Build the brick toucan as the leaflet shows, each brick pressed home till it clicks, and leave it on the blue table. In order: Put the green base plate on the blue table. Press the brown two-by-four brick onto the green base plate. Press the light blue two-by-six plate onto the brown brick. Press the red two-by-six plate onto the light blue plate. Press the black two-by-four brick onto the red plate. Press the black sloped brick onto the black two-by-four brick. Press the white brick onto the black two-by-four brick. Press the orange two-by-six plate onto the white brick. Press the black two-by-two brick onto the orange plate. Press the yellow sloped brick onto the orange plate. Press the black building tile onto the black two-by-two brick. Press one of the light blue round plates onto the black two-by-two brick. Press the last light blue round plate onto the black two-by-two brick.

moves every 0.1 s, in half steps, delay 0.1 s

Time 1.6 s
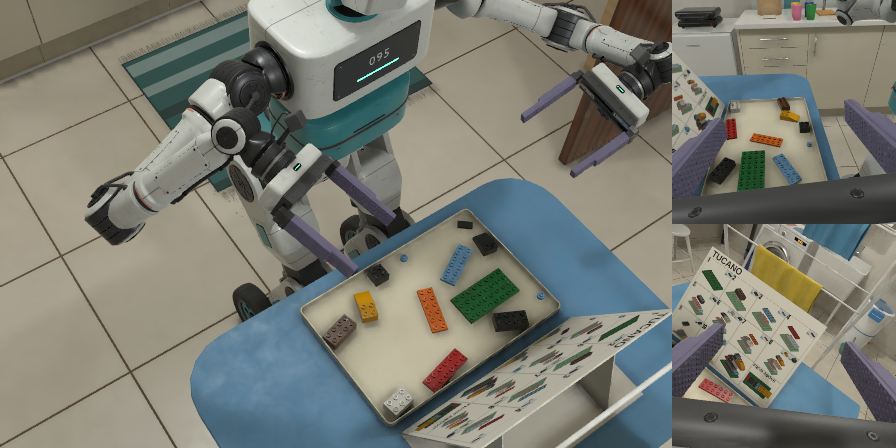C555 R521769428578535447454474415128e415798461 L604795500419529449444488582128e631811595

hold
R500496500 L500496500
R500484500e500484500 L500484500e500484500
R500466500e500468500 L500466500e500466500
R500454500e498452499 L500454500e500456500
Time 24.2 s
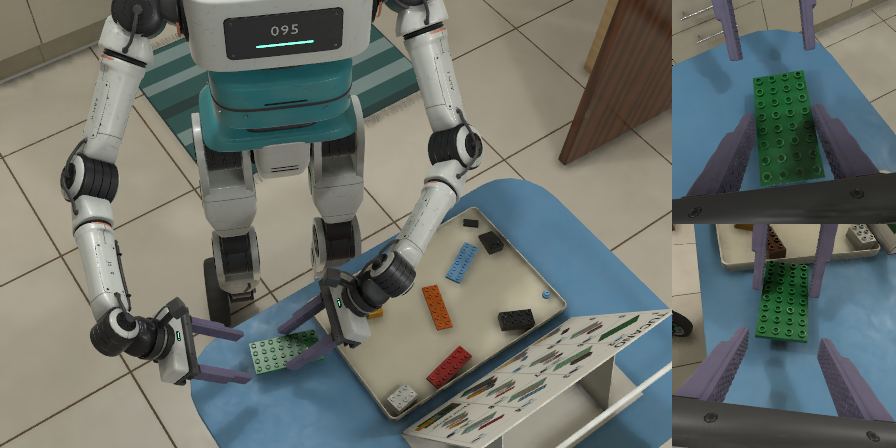C555 R468853422571568517524500403076e399803482 L485857427432572484477499597062e563806506

L497530496
L501522498500500500516
L500512500
hold
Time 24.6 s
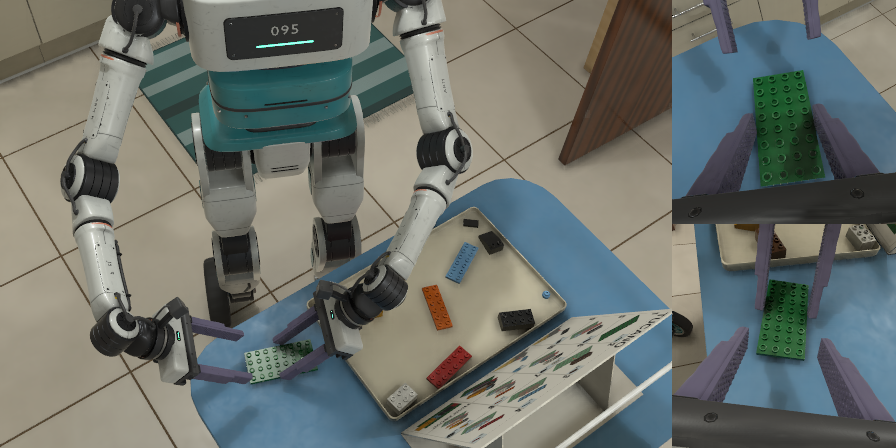C555 R468853422571568517524500403076e399803482 L484864425433572485478500598062e558806504

hold
hold
hold
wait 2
L513488502
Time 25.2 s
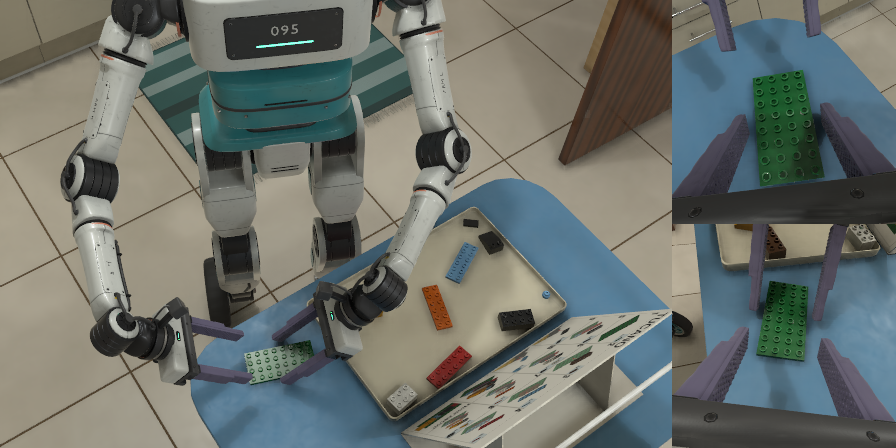C555 R468853422571568517524500403076e399803482 L484864426433572485478500598078e558807505

L524476506500498500466
L541468516499492502500
L554468527499486502500
L558474532499478502500e567518559
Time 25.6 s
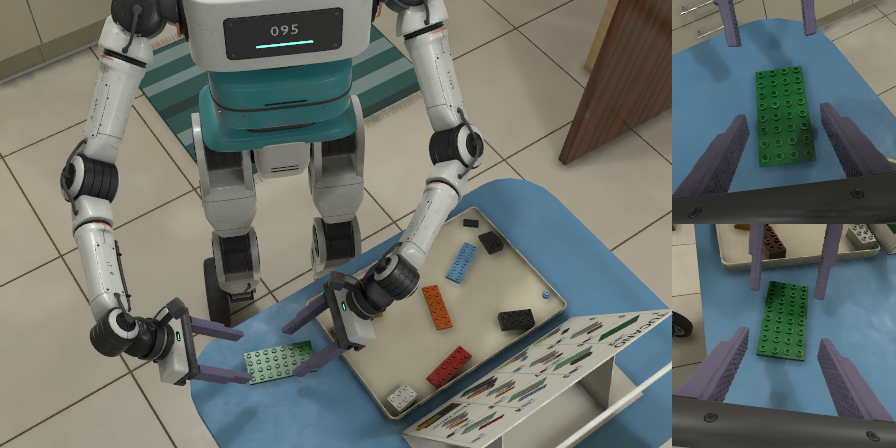C555 R468853422571568518524500403076e399803482 L491859428433572481474501596073e565807508

L553480532501470503500
L551486532501466503500
L548488533501466503500
L550490534501466503500
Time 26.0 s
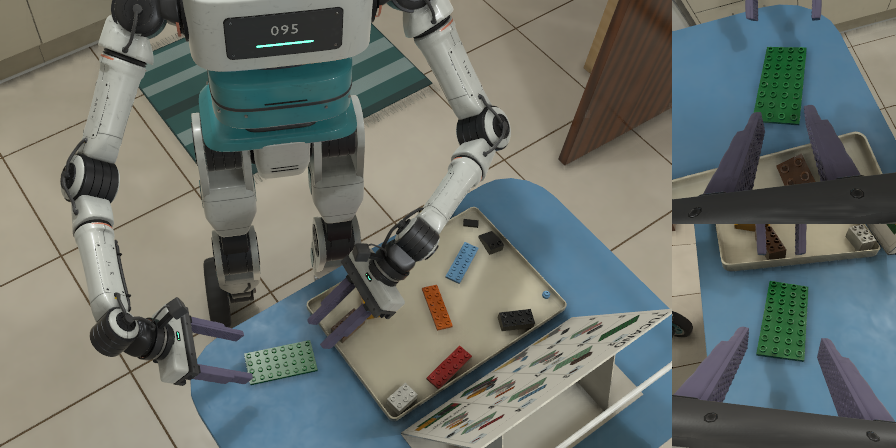C555 R468853422571568517524500403076e399803482 L503854435439571466452501588044e579810522

L550490534499466502500
L547492535499466502500
L542494532499470502500
L536494527499480502500
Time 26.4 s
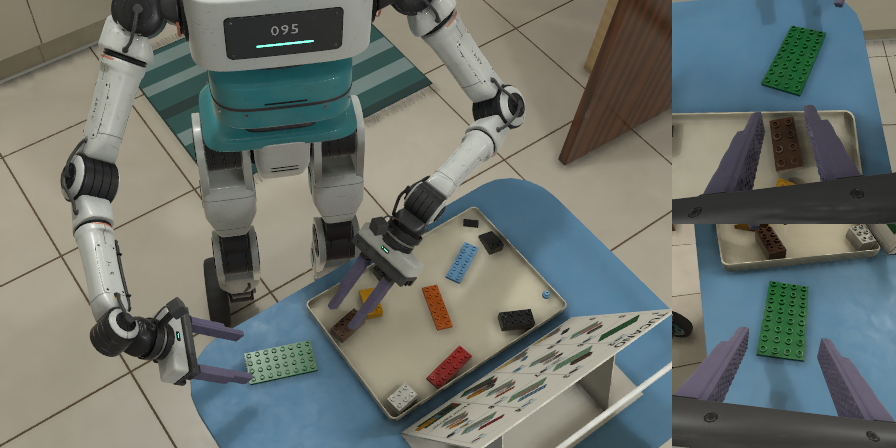C555 R468853422571568518524500403076e399803482 L513852443449570451431500572044e589812537

L528496521502488501500
L515498510
hold
L500500500
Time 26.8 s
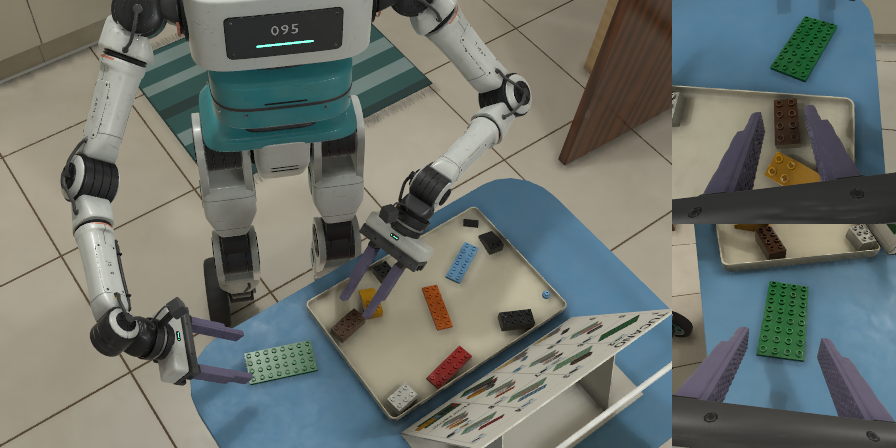C555 R468853422571568517524500403076e399803482 L518851446452570447425500567044e593811544

hold
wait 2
R508508502
R516518504 L498502499
R523532507 L493510492500502500500
